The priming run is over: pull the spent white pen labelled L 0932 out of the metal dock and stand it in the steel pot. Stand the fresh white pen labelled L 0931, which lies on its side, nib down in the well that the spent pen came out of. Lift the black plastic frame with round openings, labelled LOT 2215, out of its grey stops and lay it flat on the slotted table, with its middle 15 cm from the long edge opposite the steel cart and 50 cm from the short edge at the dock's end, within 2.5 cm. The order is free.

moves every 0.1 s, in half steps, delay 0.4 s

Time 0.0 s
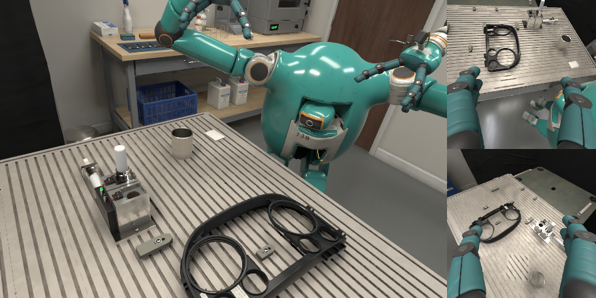C533 R500526425490557419401491506126t500425646i512574647m488574647e462547499 L607553418429566475461493592126t500575645i512426647m488426647e697564406

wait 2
R499504496502498499500
R499510488502496499500
R497518482503492498500
R495524476505490496500
R493528470506488495500e496514508
R490536467506488495500e495518514
R486542465505486494500e494524509
R481546465506486491500e493530510
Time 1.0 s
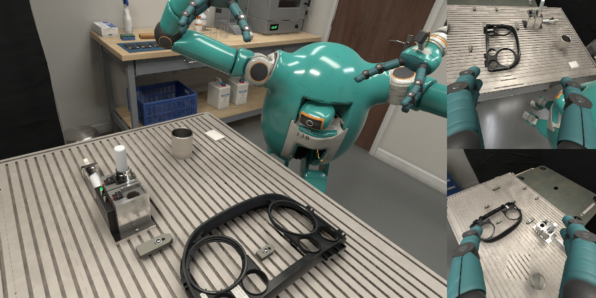C533 R499528423493559419400492502126t500425646i512574647m488574647e461549498 L607553418429566475461493592126t500575645i512426647m488426647e697564406

R475550464504488489500e493530518
R469556466502488489500e495530524
R462558466500490490500e496530528
R455562471498494491500e499526531
R449562476497498492500e499526536
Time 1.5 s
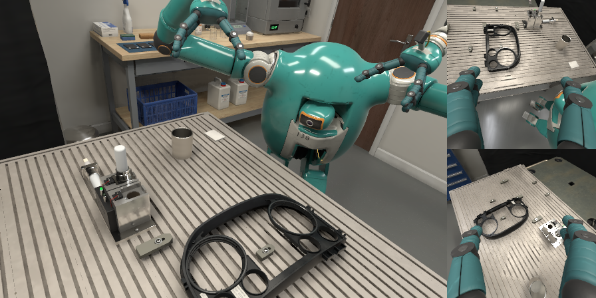C533 R496539414507564423401498490126t500425646i512574647m488574647e460554501 L607553418429566475461493592126t500575645i512426647m488426647e697564406

R442562484495500494500e503518543
R437564490496502495500e504516545
R432562496496506498500e506510544
R430556503496508501500e507508545
R429554509494508502500e508504544
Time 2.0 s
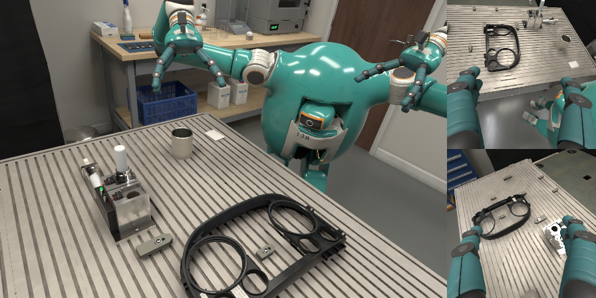C533 R485555405518563424402507482126t500425646i512574647m488574647e459562509 L607553418429566475461493592126t500575645i512426647m488426647e697564406

R430552513495510504500e510498543
R435544517496510505500e510496540
R440538520498510507500e510494533
R450530520498510507500e509494528
R459524519499508506500e508492524
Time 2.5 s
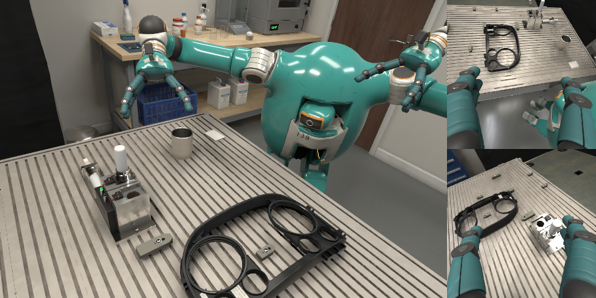C533 R464573405515558420401507487126t500425646i512574647m488574647e461564523 L607553418429566475461493592126t500575645i512426647m488426647e697564406

R467518515499506506500e506496518
R477512510e504498512
R489506506500502503500
R497502502
hold
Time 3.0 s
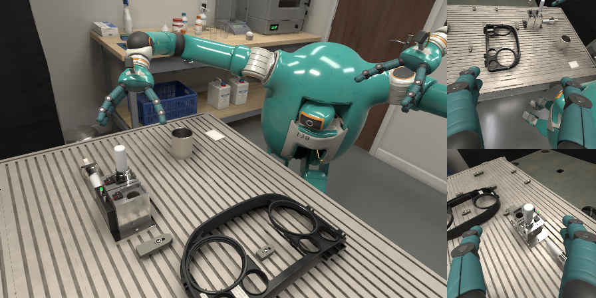C533 R450582410505557418400502495126t500425646i512574647m488574647e464563530 L607553418429566475461493592126t500575645i512426647m488426647e697564406

hold
R501504492t500501500i500499500m500499500
R502508486t500506502i500496501m500496501
R501510484t500503500i500497500m500497500
R501510484t500504500i500496500m500496500
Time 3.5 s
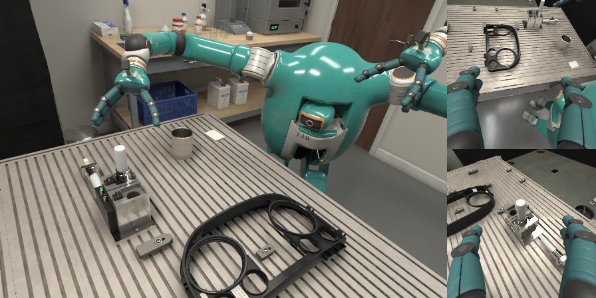C533 R448583411503557418400500496126t500425646i512574647m488574647e464563531 L607553418429566475461493592126t500575645i512426647m488426647e697564406

R502510486t500502499i500497499m500497499
R502510486t500503499i500496499m500496499
R501508484t500503499i500496499m500496499
R501510484t500503500i500495500m500495500
R501510484t500503500i500495500m500495500
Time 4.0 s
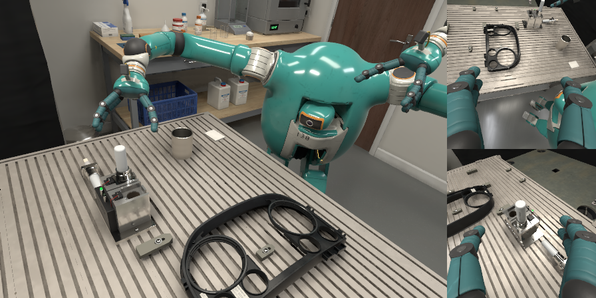C533 R448585408503557418400500496122t500430646i512569647m488569647e463562528 L607553418429566475461493592126t500575645i512426647m488426647e697564406

R502510486t500507500i500494500m500494500
R502510486t500503500i500495500m500495500
R501508484t500506500i500494500m500494500
R501510484t500502501i500498501m500498501
R502510486t500507501i500493501m500493501
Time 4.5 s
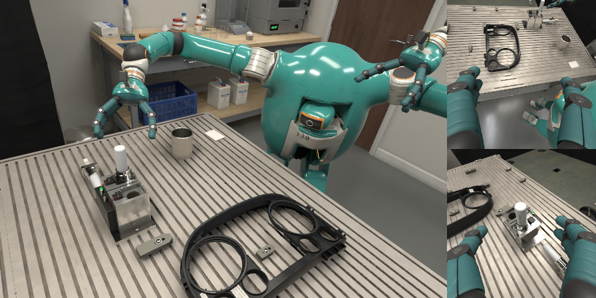C533 R448588403503557418400500496110t500435646i512562646m488562646e462560525 L607553418429566475461493592126t500575645i512426647m488426647e697564406

R502510486t500504500i500495500m500495500
R501508484502502499500t500506499
R501508484t500507499i500496499m500496499
R500508487i500496500m500496500
R500506490t500501500i500495500m500495500
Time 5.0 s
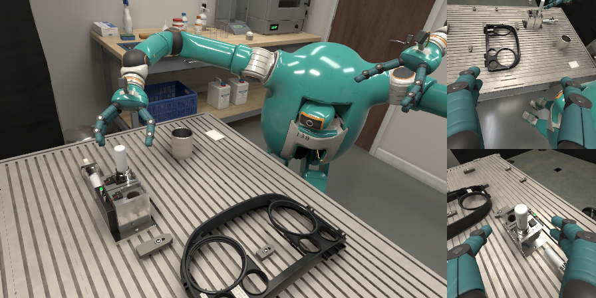C533 R449591399503557418400500496095t500443646i512554647m488554647e461559521 L607553418429566475461493592126t500575645i512426647m488426647e697564406

R501506492t500504500i500495500m500495500
R501506492t500502500i500495500m500495500
R501506492t500507500i500495500m500495500
R501506492t500503500i500495500m500495500
R500506493t500506500i500495500m500495500
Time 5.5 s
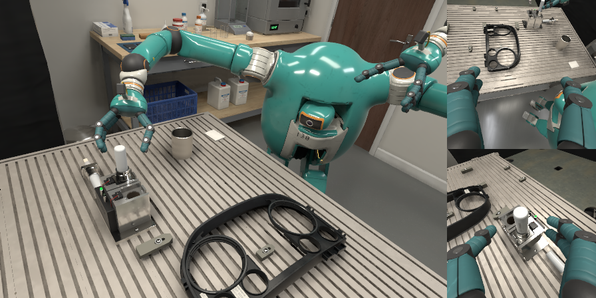C533 R449593396503558418400501497081t500449646i512548647m488548647e461557517 L607553418429566475461493592126t500575645i512426647m488426647e697564406

R500504493t500502500i500495500m500495500
R501504494t500504500i500495500m500495500
R501504494t500505500i500495500m500495500
R501504494i500495500m500495500
R501504494t500505500i500495500m500495500
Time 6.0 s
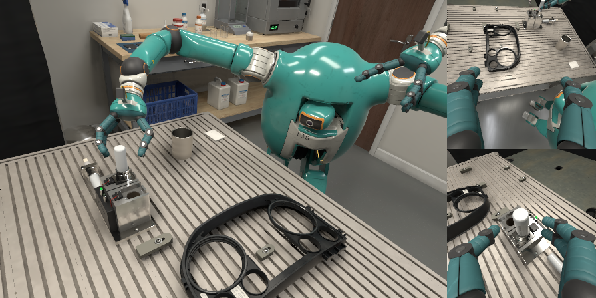C533 R449595393503558418400501497067t500456646i512541646m488541646e461556515 L607553418429566475461493592126t500575645i512426647m488426647e697564406

R500504493t500505500i500495500m500495500
R500504493t500505500i500495500m500495500
R501504494t500505500i500495500m500495500
R499504496t500505500i500496500m500496500
R499504496t500505500i500497500m500497500
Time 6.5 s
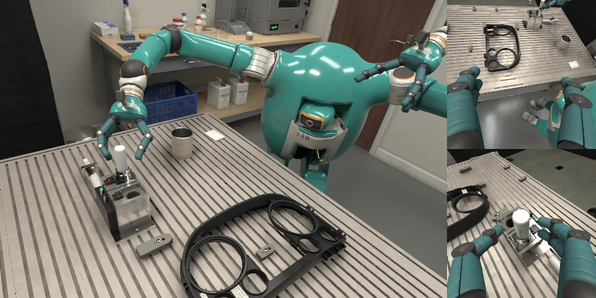C533 R449596391503558418400501497053t500463646i512533647m488533647e461555513 L607553418429566475461493592126t500575645i512426647m488426647e697564406

Rt500502500
Rt500507498i500494499m500494499
Rt500503500i500498500m500498500
Rt500510497i500493498m500493498
Rt500503501i500496501m500496501
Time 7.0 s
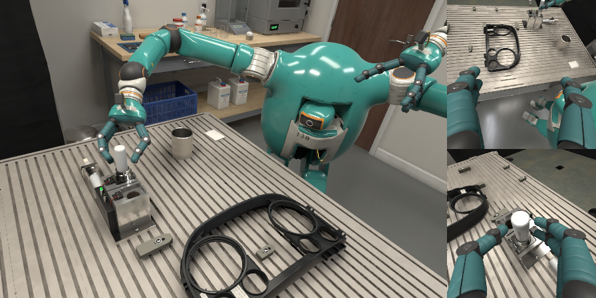C533 R449597390503558418400501497041t500470646i512528647m488528647e461555511 L607553418429566475461493592126t500575645i512426647m488426647e697564406

Rt500503501
Rt500502502i500497501m500497501
Rt500504501i500495500m500495500
Rt500505500i500494500m500494500
Rt500506500i500495500m500498500
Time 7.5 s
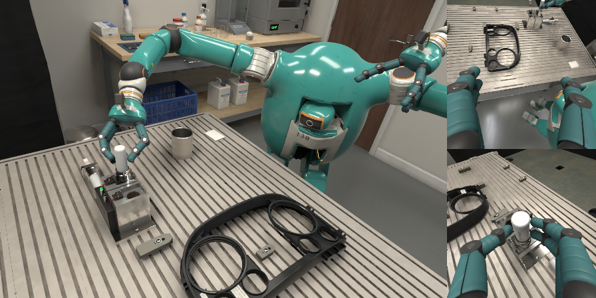C533 R449597390503558418400501497027t500477645i512521647m488521647e461555511 L607553418429566475461493592126t500575645i512426647m488426647e697564406

Rt500504499i500498499m500497499
Rt500513495i500491496m500490496
Rt500521490i500485493m500483493
Rt500524488i500482492m500481492
Rt500523489
R500498500i500482493m500481492
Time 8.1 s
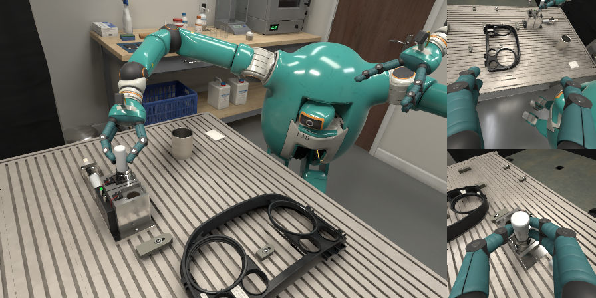C533 R449597390503558418400501497021t500480646i512518647m488519647e461555511 L607553418429566475461493592126t500575645i512426647m488426647e697564406

R500484500
R500466500
R500444500e501494502
R502430503e502490503
R510432520500496500500e502502519
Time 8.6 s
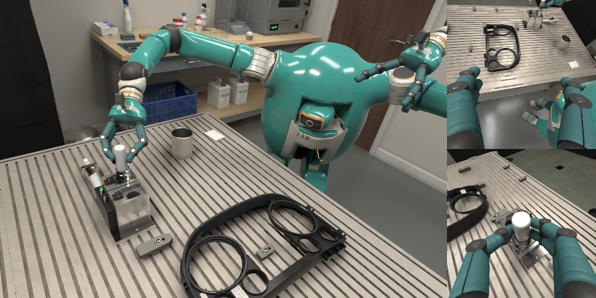C533 R449596390503558419400501497018t500482645i512517646m488518646e461555511 L607553418429566475461493592126t500575645i512426647m488426647e697564406

R517444539500492500500e501520534
R530466563500486500500
R538490579500484500500
R540496585498482501500
R542500588500482500500
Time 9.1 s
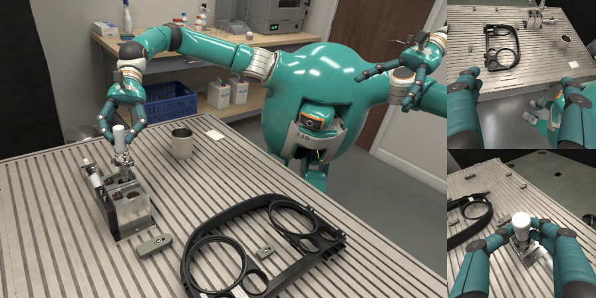C533 R451580393505558418400501495018t500482645i512517646m488518646e461555516 L607553418429566475461493592126t500575645i512426647m488426647e697564406

R542502588500482497500e522542566
R543502586499482498500
R541502587500480500500
R541502587500480500500
R541506587500482497500
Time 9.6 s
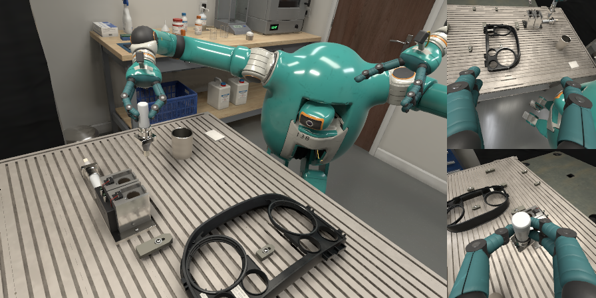C533 R461577416516558420402500480018t500482645i512517646m488518646e465568535 L607553418429566475461493592126t500575645i512426647m488426647e697564406

R543506586500482497500e539538551
R538506577500482500500e538526547
R532506566500484500500e533522537
R524504547500490497500e523520520
R515500529500494497500
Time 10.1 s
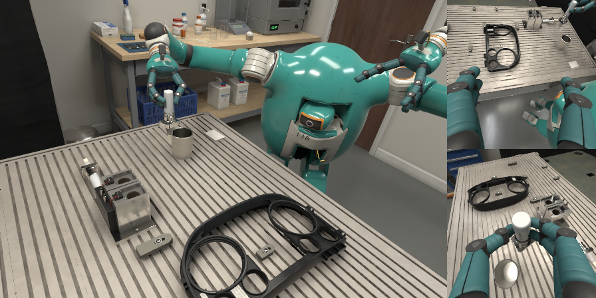C533 R472578440529557423406500465018t500482645i512517646m488518646e475581550 L607553418429566475461493592126t500575645i512426647m488426647e697564406

R507500512500496500500
R502500503
hold
hold
R495518504504500502500
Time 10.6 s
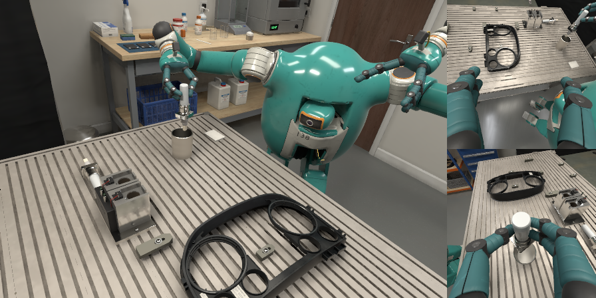C533 R479579453536557426410500457018t500482645i512517646m488518646e481586556 L607553418429566475461493592126t500575645i512426647m488426647e697564406

R489540506506500505500
R491554504506500505500
R495562504505500504500
R497564502e520520513
R500562500
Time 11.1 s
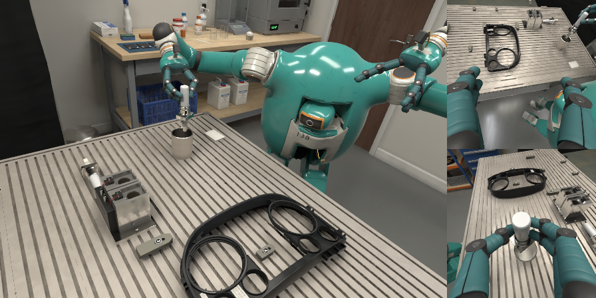C533 R479582454536559428410500456018t500482645i512517646m488518646e481586557 L607553418429566475461493592126t500575645i512426647m488426647e697564406

R500548500
R500534500
R500524500
R503516500
R500508500
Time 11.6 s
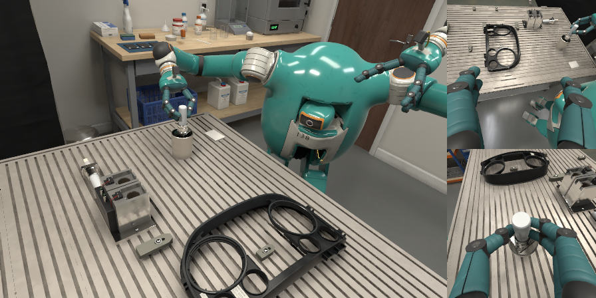C533 R477599455534562429410499456018t500482645i512517646m488518646e486592559 L607553418429566475461493592126t500575645i512426647m488426647e697564406

R500504500
hold
R500500500
Rt500517493i500486495m500485495
Rt500506498i500495499m500495499
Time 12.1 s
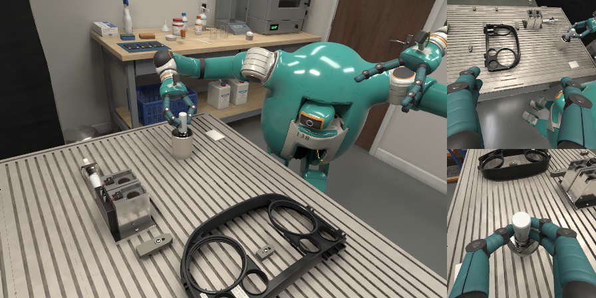C533 R477604455534562429410499456018t500482645i512517646m488518646e487595560 L607553418429566475461493592126t500575645i512426647m488426647e697564406

Rt500499500i500501500m500501500
Rt500498500i500502500m500502500
Rt500497500i500503500m500503500
Rt500496500i500504500m500504500
Rt500493500i500507500m500507500
Rt500495500m500505500
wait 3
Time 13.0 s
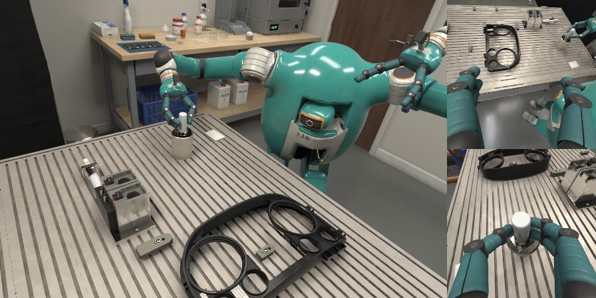C533 R477604455534562430410499456027t500477646i512521647m488522647e487595560 L607553418429566475461493592126t500575645i512426647m488426647e697564406

hold
R492482516t500498500i500501500m500501500
R482462529t500497500i500503500m500503500
R470442530502500503500
R460428520509498508500
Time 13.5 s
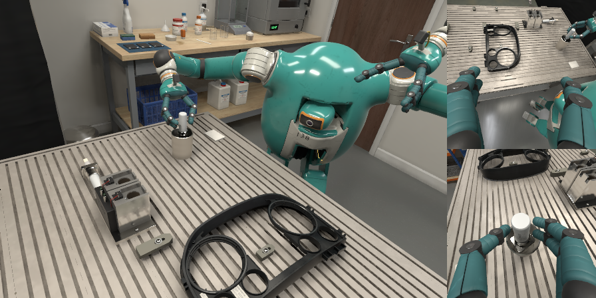C533 R477604455534562430410499456036t500473646i512526647m488526647e487595560 L607553418429566475461493592126t500575645i512426647m488426647e697564406

R452426486518498514500e441412465
R446432453523498517500e426394439
R444440432526498521500e427396417
R441448426527498522500e436402403
R439462423527498522500e450414398
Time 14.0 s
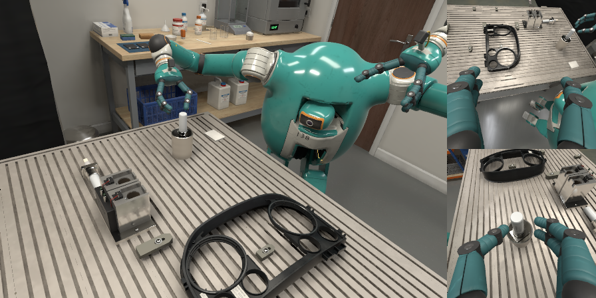C533 R471592461533565431411498455041t500471646i512529647m488529647e485588560 L607553418429566475461493592126t500575645i512426647m488426647e697564406

R438476422526498521500e462424391
R435494418524498522500
R434510420524498522500
R437530427524498522500
R444552432523498520500i500499500m500499500
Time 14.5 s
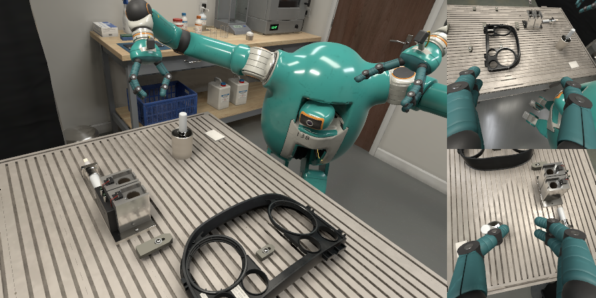C533 R454576442519586453413493451042t500470646i512529647m488529647e464556530 L607553418429566475461493592126t500575645i512426647m488426647e697564406

R451572442520500520500
R459584453516500518500
R463590461515498516500
R464590462515498513500
R468584464514500512500e520490424
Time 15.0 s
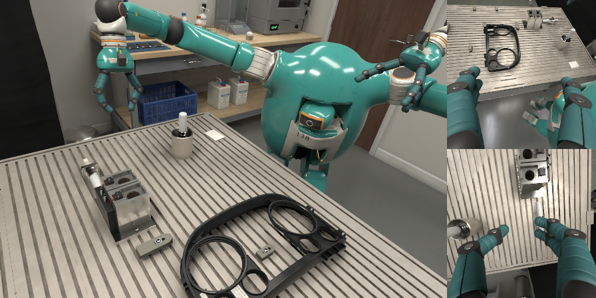C533 R437585421504597475416490447041t500470646i512529647m488529647e462545502 L607553418429566475461493592126t500575645i512426647m488426647e697564406

R471572469512500513500e524488429
R479548479508500511500e520492444
R486534488505500506500
R492514493
hold
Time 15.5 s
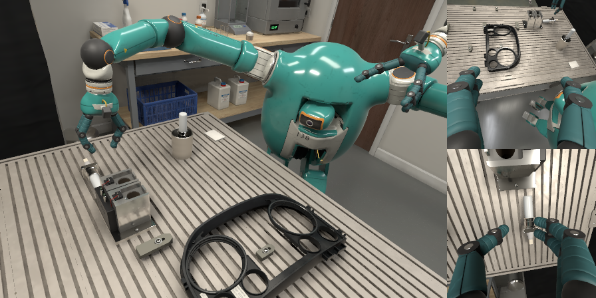C533 R429607411494599489418489444041t500470646i512528647m488528647e465544485 L607553418429566475461493592126t500575645i512426647m488426647e697564406

hold
hold
R499518498500498500500t500501500i500499500m500499500
R495538496501496502500
R494548495503494500500t500504499i500496499m500496499e508512474
R495552494502494499500t500503500i500497500m500497500e510514470
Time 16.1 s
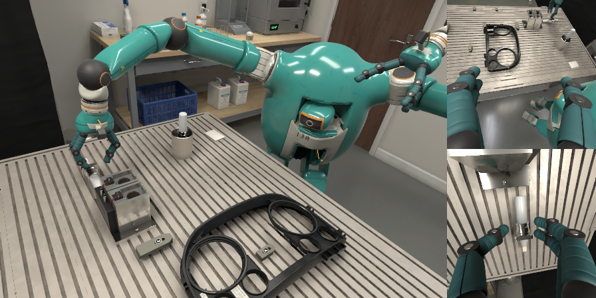C533 R425615408489599493419487443041t500470646i512528647m488528647e468543476 L607553418429566475461493592126t500575645i512426647m488426647e697564406

R494548495t500504499i500497499m500496499e508514474
R495540496t500502500i500498500m500498500e507512477
R496526498t500503499i500498499m500497499
R499514498t500499500i500501500m500501500
R500506500t500500501i500500501m500501500
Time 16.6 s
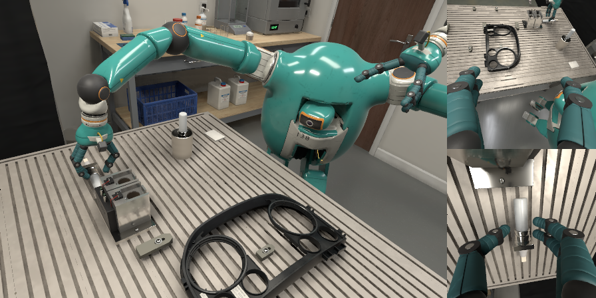C533 R424626407489599494421488440035t500473645i512525646m488525647e470547470 L607553418429566475461493592126t500575645i512426647m488426647e697564406

Ri500500501m500501501
hold
Rt500502500i500497500m500497500
R500500500t500505499i500497499m500497499
Rt500504500i500496500m500496500
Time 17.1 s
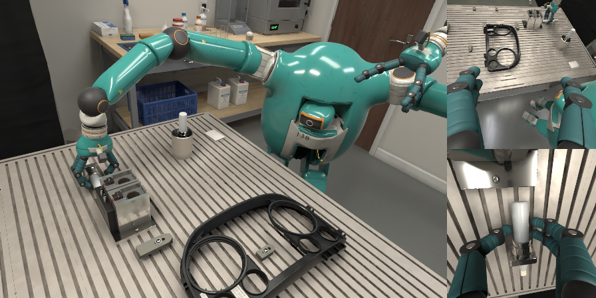C533 R424631406489599494421488440032t500475646i512524647m488524647e471548468 L607553418429566475461493592126t500575645i512426647m488426647e697564406

Rt500505500i500495500m500495500
Rt500505500
Rt500501500i500495500m500498500
Rt500508497i500494498m500494498
Rt500517493i500487495m500487495
Rt500524489i500482493m500482493
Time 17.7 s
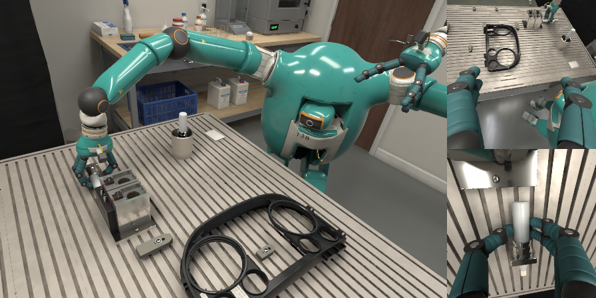C533 R424631406489599494421488440023t500480646i512520647m488520647e471548468 L607553418429566475461493592126t500575645i512426647m488426647e697564406

Rt500518492i500487495m500488495
R500500500t500516493i500488495m500489496
hold
Rt500515494
R498498501
R490488513
R479480529
